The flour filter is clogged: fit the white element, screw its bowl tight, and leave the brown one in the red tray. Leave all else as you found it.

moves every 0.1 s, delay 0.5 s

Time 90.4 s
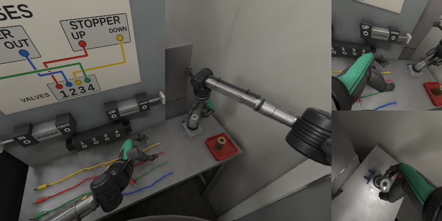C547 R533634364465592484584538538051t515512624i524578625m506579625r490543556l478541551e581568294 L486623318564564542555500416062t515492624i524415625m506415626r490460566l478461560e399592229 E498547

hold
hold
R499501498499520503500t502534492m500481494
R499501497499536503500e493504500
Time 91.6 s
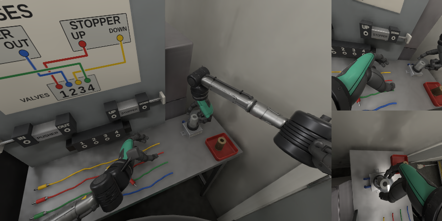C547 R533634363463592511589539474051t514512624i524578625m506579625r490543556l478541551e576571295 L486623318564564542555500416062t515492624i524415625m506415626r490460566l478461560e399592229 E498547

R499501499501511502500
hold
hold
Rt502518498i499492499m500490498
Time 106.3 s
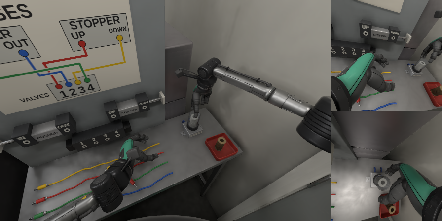C547 R531622364493590456515544588076t513501624i524591625m507593625r490540562l478539556e584559296 L486623318564564542555500416062t515492624i524415625m506415626r490460566l478461560e399592229 E498547

R498497500
hold
hold
hold
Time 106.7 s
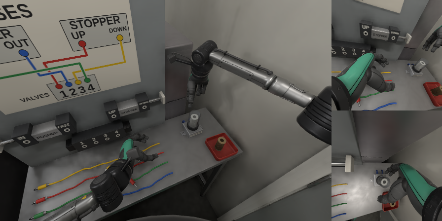C547 R524609363492591459517541589075t515502624i524592625m506592625r490540565l479539558e583556299 L486623318564564542555500416062t515492624i524415625m506415626r490460566l478461560e399592229 E498547

hold
hold
hold
hold
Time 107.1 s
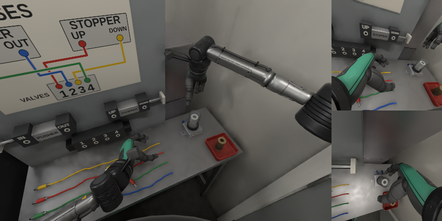C547 R523608363492591460518540590075t515502624i524592625m506592625r490540566l479539559e583556299 L486623318564564542555500416062t515492624i524415625m506415626r490460566l478461560e399592229 E498547

hold
hold
hold
hold
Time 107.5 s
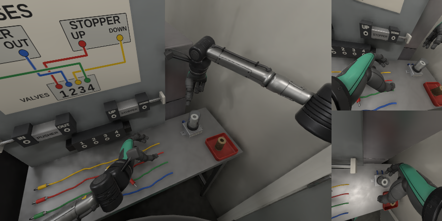C547 R523608363492591460518541590075t515502624i524592625m506592625r490540566l479539559e583556299 L486623318564564542555500416062t515492624i524415625m506415626r490460566l478461560e399592229 E498547

hold
hold
hold
hold
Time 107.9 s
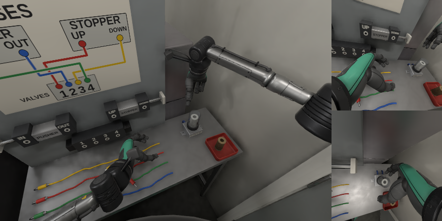C547 R523608363492591460518541590075t515502624i524592625m506592625r490540566l479539559e583556299 L486623318564564542555500416062t515492624i524415625m506415626r490460566l478461560e399592229 E498547

done
